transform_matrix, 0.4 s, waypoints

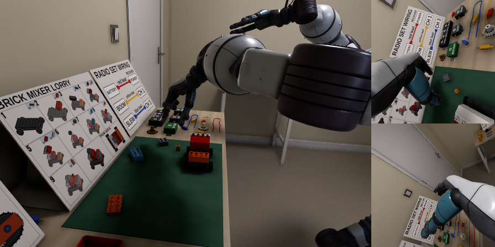R 482 -539 450, 97 7 -25, 1 -98 -22, 119, tips 21 -14 152, 30 130 154, 6 130 155. L 769 -290 124, 32 24 -92, -57 82 1, 49, tips 21 -10 153, 21 -105 155, 8 -54 92. Base. Camera 825 539 414, -11 -93 -35, -99 11 4
right matrix: 0.257 0.012 0.966 0.482 -0.208 -0.976 0.067 -0.539 0.944 -0.218 -0.248 0.450; gripper: 0.119; thumb: 0.021 -0.014 0.152; index: 0.030 0.130 0.154; middle: 0.006 0.130 0.155
left matrix: -0.758 -0.566 0.324 0.769 -0.513 0.825 0.238 -0.290 -0.401 0.014 -0.916 0.124; gripper: 0.049; thumb: 0.021 -0.010 0.153; index: 0.021 -0.105 0.155; middle: 0.008 -0.054 0.092
base: 0.000 0.000 0.000

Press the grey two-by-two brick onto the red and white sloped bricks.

right matrix: 0.257 0.013 0.966 0.482 -0.208 -0.976 0.068 -0.539 0.944 -0.218 -0.248 0.450
left matrix: -0.863 -0.268 0.428 0.798 -0.237 0.963 0.125 -0.321 -0.446 0.007 -0.895 0.084; thumb: 0.022 -0.010 0.153; index: 0.021 -0.106 0.155
